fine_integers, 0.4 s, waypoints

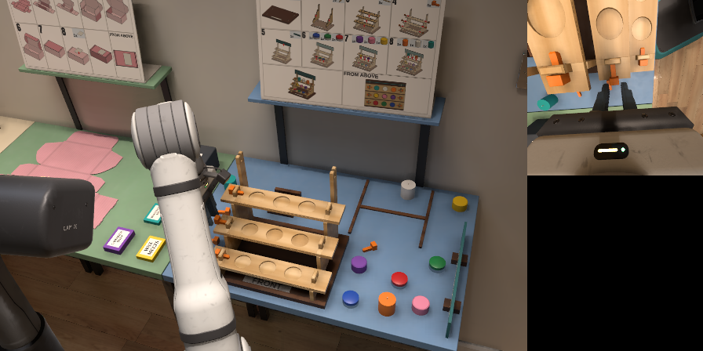R 555 49 125, -5 -13 -99, -91 41 0, 21. Base. Camera -417 -141 1090, 75 4 -66, -4 -99 -11
55540,4907,12462,16455,-25345,1229,2099,0,0,0

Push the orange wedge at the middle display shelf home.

55799,5525,12523,16455,-25352,1222,2099,-2,0,-1
